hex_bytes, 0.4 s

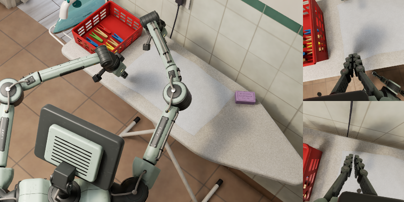R 144 1464 1238, 27 91 32, 77 0 -64, 6. L -13 1463 1061, 28 90 34, 77 0 -64, 1. Camera 2397, 6 84 54, 100 -7 0

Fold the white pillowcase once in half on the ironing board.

860A226D48077447FF6AA851A2E6D880983980177F
